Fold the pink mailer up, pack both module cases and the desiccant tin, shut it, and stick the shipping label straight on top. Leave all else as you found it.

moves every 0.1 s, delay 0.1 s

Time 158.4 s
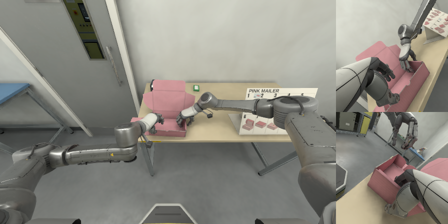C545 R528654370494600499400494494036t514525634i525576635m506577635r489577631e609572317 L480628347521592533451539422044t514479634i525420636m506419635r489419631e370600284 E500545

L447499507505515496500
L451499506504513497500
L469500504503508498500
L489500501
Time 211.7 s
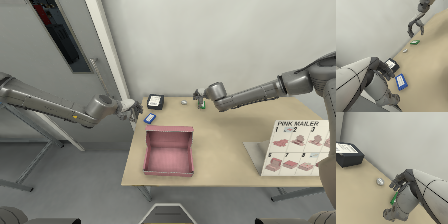C545 R546630407498599510491490599064t512511634i525591636m507591635r489592632e606535320 L455619362510599514468516407050t513482634i525416636m507416635r488415631e375522303 E500545

R472503552495507498500t499496500i500504500m500504500r500504500 L506488513498480501500t499503500i500497500m500497500r500497500e516498515
R473503552495507499500t500499500i500501500m500501500r500501500e433515527 L506490512498480500500e517500516
R472502553496508499500t499496500i500504500m500504500r500504500e434530523 L506492511498480500500e520498517
R474504548496507499500t499496500i500504500m500504500r500504500e435541518 L506494511498481501500e524495518
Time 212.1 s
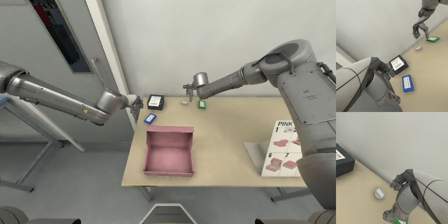C545 R536633428499600501501499600071t512508634i525595636m507595635r489595632e580539331 L457616367507599512494512401056t513485634i525413636m507413635r488413631e382521308 E500545

R482502530498504499500 L507496511498481501500t499504500i500496500m500497500r500497500e527495519
R493500510500502499500 L507498512498481500500e529496519
L507500511499480500500r500497500e530498520
L508501511499480501500m500499500
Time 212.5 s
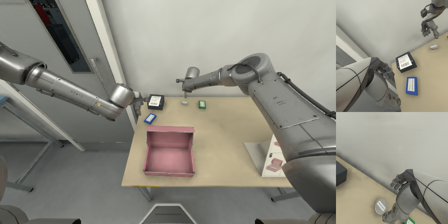C545 R532633433500600500504500600075t511505634i525597636m507597635r488597632e569545333 L459616372504599510522509403062t512488635i525410636m507410635r488409631e392519314 E500545

L507505511498481501500t500503499i500497500m500497500r500497500
L506508512498481500500r500497500
L505510512498481500500
L505511511498481500500t500501500m500498500e530508516
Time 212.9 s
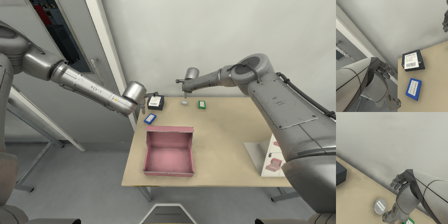C545 R532633433500600500504500600075t511505634i525597636m507597635r488597632e568545333 L461620377502600507547505412068t512491634i525407636m507408635r488407631e402520321 E500545

L506512511498481500500t499503500i500497500m500496500r500497500
L506513511498481501500m500497500
L505514511498481501500
L505514511498481500500m500499500
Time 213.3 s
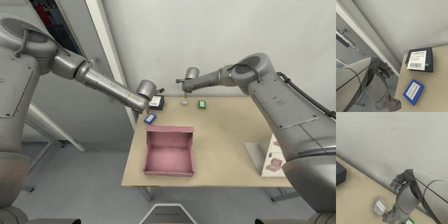C545 R532633433500600500504500600075t511505634i525597636m507597635r488597632e568545333 L463626382500600504569503428073t511494634i525404636m507404635r488404631e413525327 E500545

L505513511498481500500t499503500i500497500m500497500r500497500e529516512
L505513511498481500500m500497500
L505513511498481500500
L504513509498482500500
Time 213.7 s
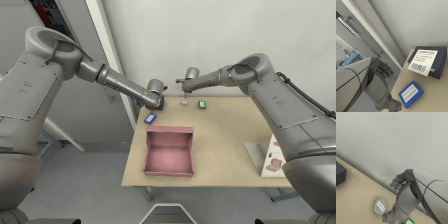C545 R532633433500600500504500600075t511505634i525597636m507597635r488597632e568545333 L465631386500600501584500446079t511496634i525402636m507402635r488401632e424531331 E500545

L503508505499488500500
hold
hold
hold
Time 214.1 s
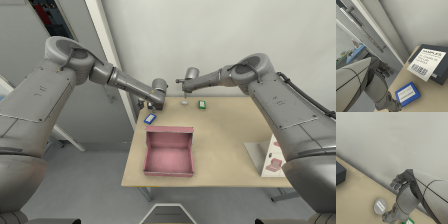C545 R532633433500600500504500600075t511505634i525597636m507597635r488597632e568545333 L466633388500600500590500455079t511496634i525402636m507401635r488401632e427534332 E500545

hold
L502520502500502500500
L504540504500504500500e512531505
L503547503e514536505
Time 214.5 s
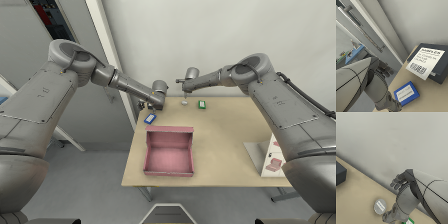C545 R532633433500600500504500600075t511505634i525597636m507597635r488597632e568545333 L467641389500600499588500453079t511496634i525402636m507401635r488401632e429540333 E500545

L502539502501502500500e511531503
L501533499
L500528498501501500500
L500518498
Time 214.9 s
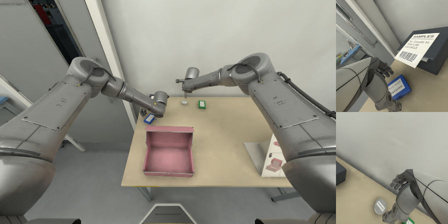C545 R532633433500600500504500600075t511505634i525597636m507597635r488597632e568545333 L467656390500600500587500451079t511496634i525402636m507401635r488401632e432550334 E500545

hold
hold
Lt500498500m500502500r500501500
Lt501494500i500504500m500505500r500505500
Lt501491500i500507500m500508500r500508500
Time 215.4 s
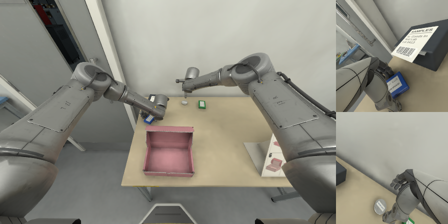C545 R532633433500600500504500600075t511505634i525597636m507597635r488597632e568545333 L467657390500600500587500451075t511494634i525403636m507404635r488403631e433552334 E500545

Lt502490500i500510500m500510500r500510500
Lt502489500i500510500m500511500r500510500
Lt502490500i500511500m500511500r500511500
Lt501495500i500511499m500507500r500511500
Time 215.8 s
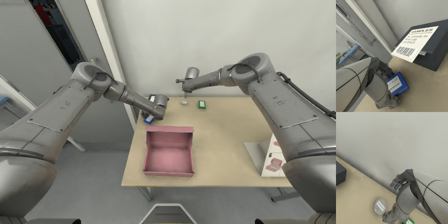C545 R532633433500600500504500600075t511505634i525597636m507597635r488597632e568545333 L467657390500600500587500451054t513484634i525414636m507414635r488414632e433552334 E500545

Lt500497500i500501500m500500499r500501500
Lt501486498i499503499m500500499r500501499
Lt502476496i499506499m500502499r500502499
Lt502477496i499510498m500505499r500503499
